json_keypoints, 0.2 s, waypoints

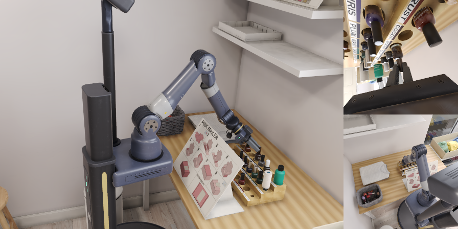R 595 -164 153, 49 -65 -58, 80 60 1, 13. Base. Camera -482 -1271 1034, 42 80 -44, 89 -45 4
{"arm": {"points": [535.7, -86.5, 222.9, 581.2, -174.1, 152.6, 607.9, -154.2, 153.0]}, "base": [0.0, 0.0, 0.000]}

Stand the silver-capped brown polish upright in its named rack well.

{"arm": {"points": [535.5, -86.6, 213.2, 582.4, -173.1, 142.9, 606.1, -155.4, 143.2]}, "base": [0.3, -0.2, 0.000]}
